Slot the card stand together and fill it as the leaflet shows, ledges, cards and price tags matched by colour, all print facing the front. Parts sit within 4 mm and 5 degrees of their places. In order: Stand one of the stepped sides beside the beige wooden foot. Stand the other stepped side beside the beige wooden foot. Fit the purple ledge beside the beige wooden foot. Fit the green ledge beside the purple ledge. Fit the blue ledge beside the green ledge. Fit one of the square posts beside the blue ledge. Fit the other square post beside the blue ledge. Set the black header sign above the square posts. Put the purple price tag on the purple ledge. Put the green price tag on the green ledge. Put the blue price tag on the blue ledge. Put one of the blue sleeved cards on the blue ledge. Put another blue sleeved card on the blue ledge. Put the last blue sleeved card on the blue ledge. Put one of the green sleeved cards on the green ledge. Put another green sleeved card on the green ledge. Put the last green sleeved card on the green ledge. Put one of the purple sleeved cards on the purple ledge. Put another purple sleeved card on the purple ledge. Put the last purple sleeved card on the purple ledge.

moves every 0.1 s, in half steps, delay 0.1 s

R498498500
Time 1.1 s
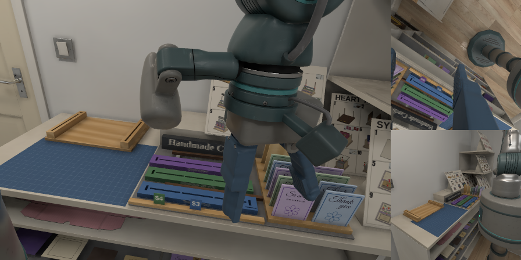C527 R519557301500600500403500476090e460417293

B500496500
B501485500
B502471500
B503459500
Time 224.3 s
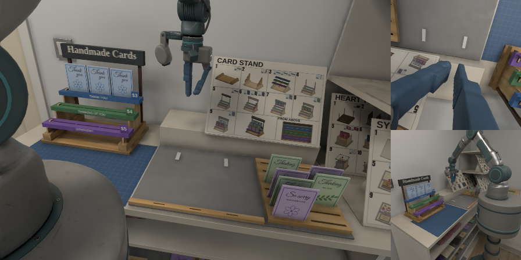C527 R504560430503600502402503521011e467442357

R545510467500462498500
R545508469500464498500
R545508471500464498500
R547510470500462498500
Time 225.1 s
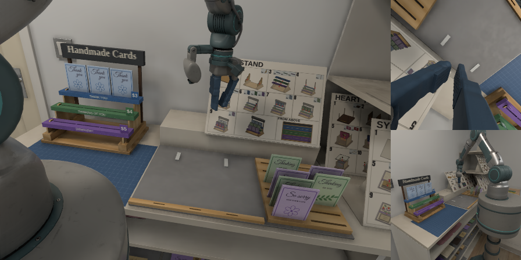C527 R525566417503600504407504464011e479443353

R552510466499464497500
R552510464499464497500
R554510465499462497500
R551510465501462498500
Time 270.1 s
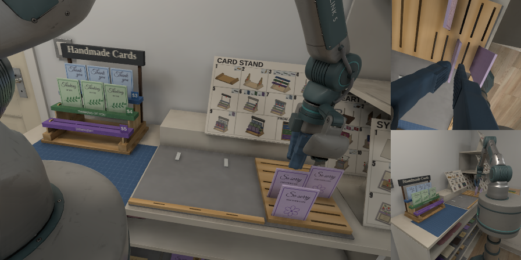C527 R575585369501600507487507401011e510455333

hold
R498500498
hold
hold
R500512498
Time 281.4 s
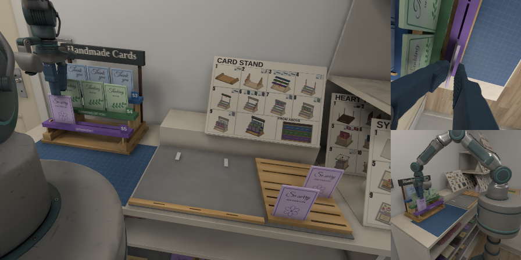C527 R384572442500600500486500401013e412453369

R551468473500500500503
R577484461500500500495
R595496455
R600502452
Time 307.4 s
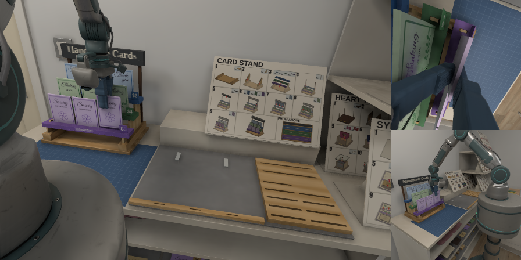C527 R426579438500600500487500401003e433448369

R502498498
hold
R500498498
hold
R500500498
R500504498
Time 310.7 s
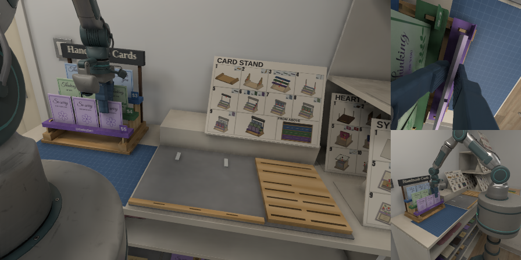C527 R426583437500600500487500401013e433450371

R497448496
R498442498
R502440498500500500517
R505432495
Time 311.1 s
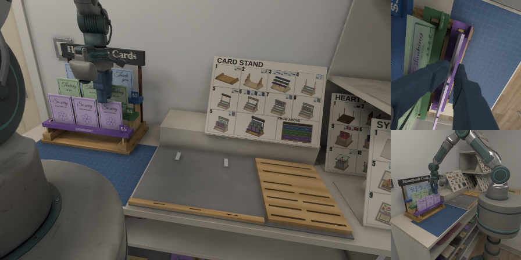C527 R426573437500600500487500401013e433445366

R511422490
R522416485
R534416479
R547420473
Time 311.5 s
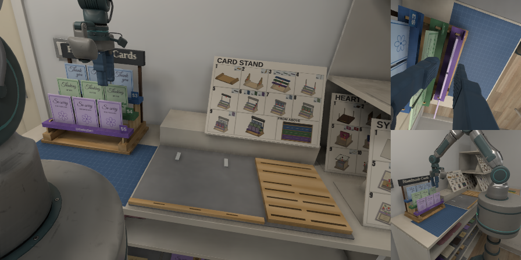C527 R430556435500600500487500401030e435438358

R554424468
R558430466
R558436468
R555446472
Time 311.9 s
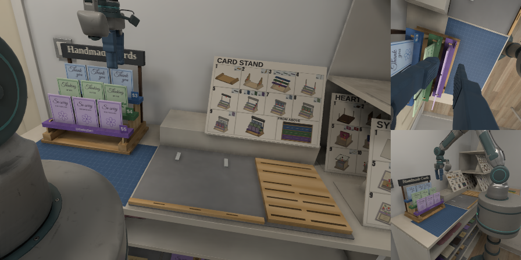C527 R442540428500600500487500401030e440430346

R551456475
R543470478
R536482479
R522496485
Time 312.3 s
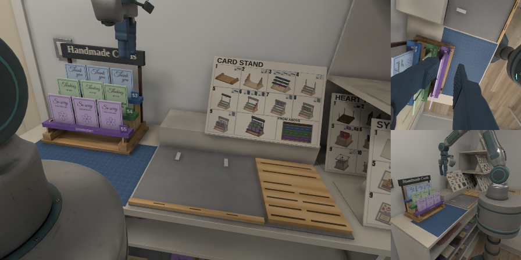C527 R453532424500600500487500401030e444427338

R511504492
hold
hold
R497498496
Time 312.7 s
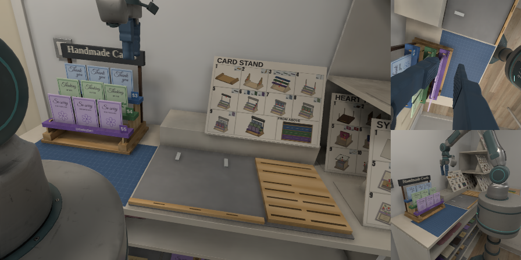C527 R455533423500600500487500401030e445426338

hold
hold
hold
hold
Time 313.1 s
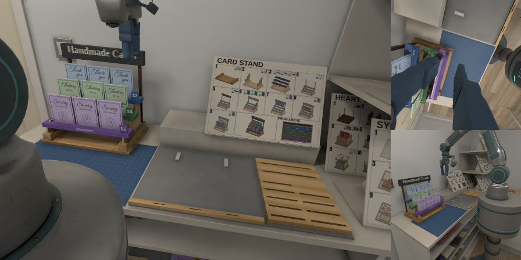C527 R455533422500600500487500401030e445426337

hold
hold
hold
hold
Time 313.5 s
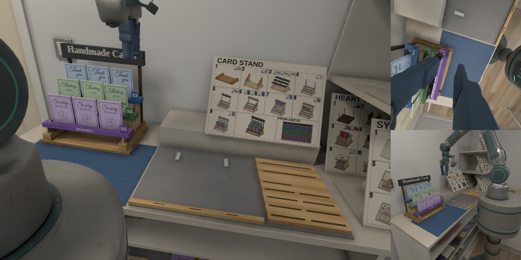C527 R455533422500600500487500401030e445426338

hold
hold
hold
hold
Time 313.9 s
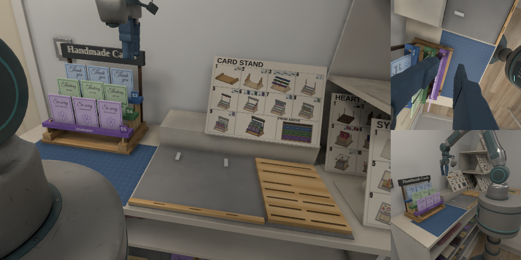C527 R455533422500600500487500401030e445426338

done
